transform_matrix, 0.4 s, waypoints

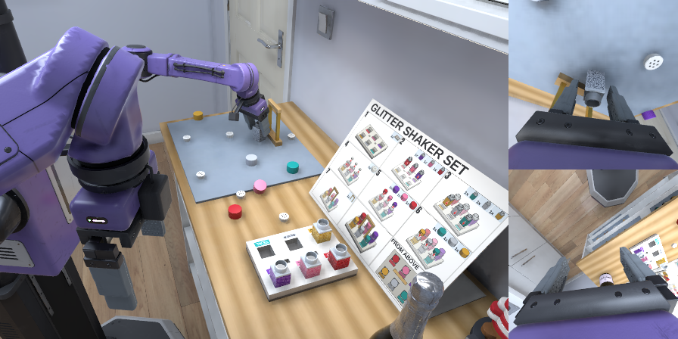R 334 -261 323, 0 0 -100, 0 100 0, 94. L 413 530 53, 21 26 -94, -78 63 0, 54. Base. Camera 490 -527 654, -7 81 -59, 100 9 1
right matrix: -1.000 -0.001 0.001 0.334 -0.001 1.000 0.001 -0.261 -0.001 0.001 -1.000 0.323; gripper: 0.094
left matrix: -0.595 -0.775 0.214 0.413 -0.728 0.632 0.265 0.530 -0.340 0.002 -0.940 0.053; gripper: 0.054
base: 0.000 0.000 0.000

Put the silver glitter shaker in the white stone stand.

right matrix: -1.000 -0.001 0.000 0.334 -0.001 1.000 0.001 -0.261 0.000 0.001 -1.000 0.323
left matrix: -0.594 -0.775 0.215 0.414 -0.729 0.632 0.265 0.525 -0.341 0.001 -0.940 0.060; gripper: 0.000
